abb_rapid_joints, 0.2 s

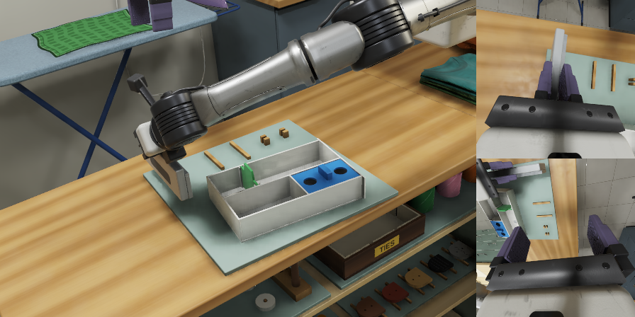R joints 112 28 -100 81 -72 84 52, 606 -123 295, 12 12 -99, 1 -99 -12, 94. L joints 94 11 -124 45 -6 58 -91, 693 15 115, -4 -79 -62, -100 5 0, 15. Torso joints 331. Base. Camera 1010 905 640, -40 -75 -53, -84 53 -11
T_ROB_R: MoveAbsJ [112.0,27.6,-99.9,80.6,-72.1,84.2,51.5], vmax, fine, tool0;
T_ROB_R: g_MoveTo 94.0;
T_ROB_L: MoveAbsJ [94.0,10.5,-123.6,45.4,-6.3,57.6,-90.6], vmax, fine, tool0;
T_ROB_L: g_MoveTo 14.7;
Set_torso [331.4];
Set_base [0.0,0.0,0.0];

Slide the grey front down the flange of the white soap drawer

T_ROB_R: MoveAbsJ [112.0,27.6,-100.0,80.7,-72.2,84.1,51.6], vmax, fine, tool0;
T_ROB_L: MoveAbsJ [100.0,14.3,-124.2,54.3,-6.3,54.0,-86.4], vmax, fine, tool0;
T_ROB_L: g_MoveTo 0.0;
Set_base [-0.2,-0.1,0.0];
